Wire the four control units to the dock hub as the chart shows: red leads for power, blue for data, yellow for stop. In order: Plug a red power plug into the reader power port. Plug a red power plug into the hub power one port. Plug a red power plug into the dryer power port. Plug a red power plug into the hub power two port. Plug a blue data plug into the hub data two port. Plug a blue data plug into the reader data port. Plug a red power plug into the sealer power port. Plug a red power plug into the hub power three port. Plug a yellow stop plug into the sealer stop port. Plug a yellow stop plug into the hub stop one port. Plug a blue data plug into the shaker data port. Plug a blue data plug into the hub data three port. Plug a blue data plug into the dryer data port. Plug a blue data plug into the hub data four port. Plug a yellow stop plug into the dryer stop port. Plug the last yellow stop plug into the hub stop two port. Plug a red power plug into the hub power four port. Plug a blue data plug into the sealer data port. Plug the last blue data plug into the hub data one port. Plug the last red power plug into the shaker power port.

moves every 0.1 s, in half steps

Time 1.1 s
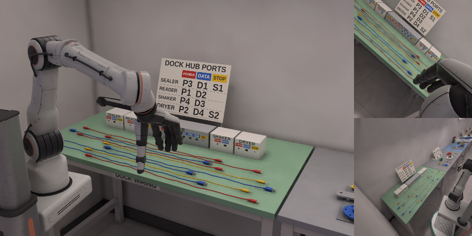C520 R481632521501600500536500593136t521485675i530648677m506649678r482650673l460647646e397558557

R499498502
Ri499500500m500498500
Ri497500500m500473498r500485502l500497502
Ri494500500m501437479r501441491l502469509
Ri493500499m502424446r502417458l509424494
Rm503447440r503432425l510415454
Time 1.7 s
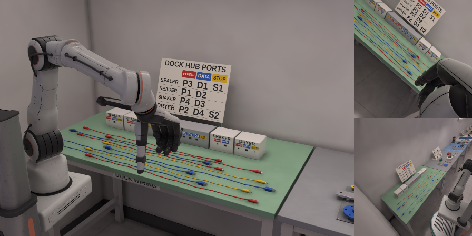C520 R481632521501600500536500593103t521484675i523645677m507571638r484571644l467585649e397558557

Rm502479459r502471436l506448436
Rm501496485r501495468l501487452
Rm500499492r501500493l500502483
Rm500500494r501500497l501501496
Rm500500495l501500497 B502497500
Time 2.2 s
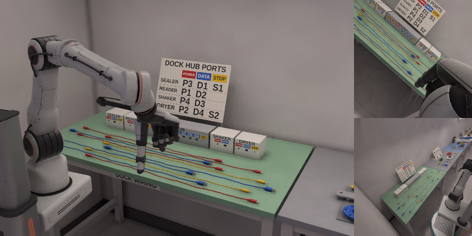C520 R481632521501600500536500593097t521484675i522643678m509562607r486557595l470554589e397558557

Rl501500497 B505488500
B511476500
Rl500501498 B516464499
B520455499
B523448499
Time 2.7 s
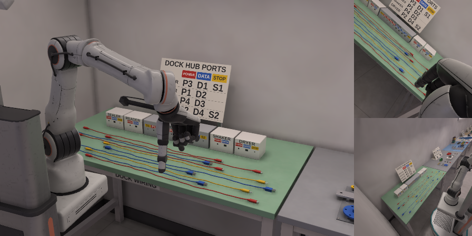C520 R496632522501600500536500593097t521484675i522643678m509562606r486557593l470555585e412558558

B525444499
R501500503 B526442499
B525444499
B523448499
B520455499
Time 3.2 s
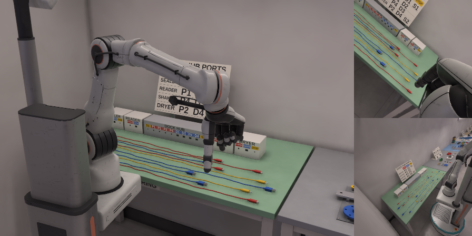C520 R529632523500600500537500593097t521484675i522643678m509562606r486557593l470555585e445558559

B517464500
B512474500
B506486500
hold
hold
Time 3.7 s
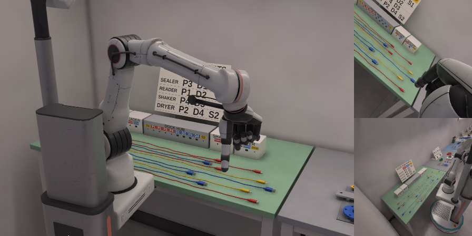C520 R542632523500600500537500593097t521484675i522643678m509562606r486557593l470555585e458558560

hold
hold
R504500515t500503501i500499500
R507498533t500508501i500493500
R513500557t500511501i500492499
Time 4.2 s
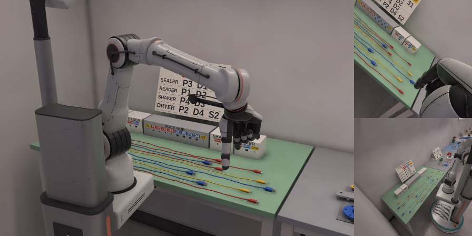C520 R543632526500600500537500593091t522488676i522639679m509562605r486557593l470555585e458558561

R518500577t500512500i500492499
R523502595500502500500t500512500i500491499
R525500603t500513500i500488500
R523502609t500513500i500487500
R517504610501502498500t500512500i500487498
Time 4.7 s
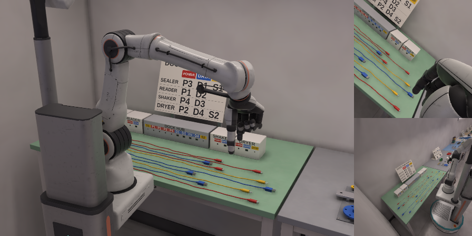C520 R550633554499600499538501593058t522511677i522619678m509562605r486557593l470555585e453556569

R510504610t500511500i500487491
R505504612502502497500t500510496i500488484
R500506611t500509490i502488482
R496508610502502497500t501510483i502490489
R487508609t500506487i501490495
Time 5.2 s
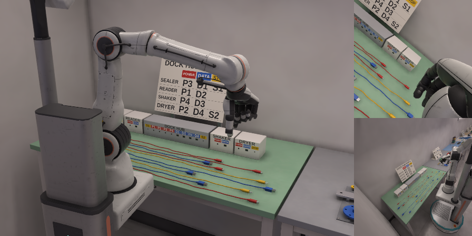C520 R550635583499600499540502592030t523528663i524598657m509562605r486557593l470555585e445555576

R482508609t501505489i501494499
R476508607502502497500t501508494i501494500
R472510606t502511496i501495500
R467512606t501509499
R464512604503502499500t501506500
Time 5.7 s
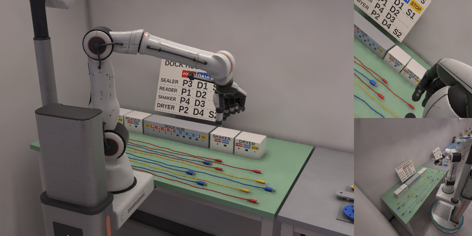C520 R544639612500600498541502591014t524541655i525590657m509562605r486557593l470555585e435554578

R458512602t500502500
R454514597t500501500
R450516596504502498500t500499500
R444516595t500503498i500495498m500500499r499501499l501500499
R439514591t500502500i500499500m500500501r499500500l501500500
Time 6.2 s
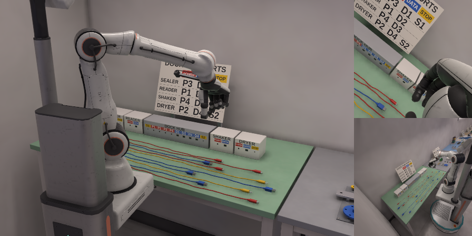C520 R530643638500600498542502591010t524543654i525587656m509561605r486557593l470555584e427555574

R435516586t500504499i500497499m500500499l500500499
R431518581503502499500t500501501i500502501m500500501r500500501l500500501
R428518579l501500500
R424518577l501500500
R421520575
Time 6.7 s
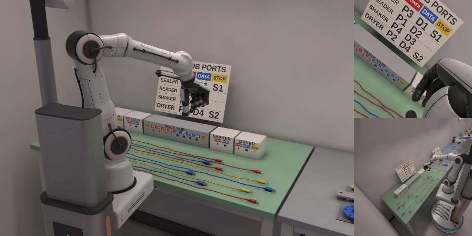C520 R513647658500600498543501590009t524545655i525589657m509561606r486557594l470555585e424556567

R420520569503502499500
R417520570
R414522567
R415522566
R413522565503502502500
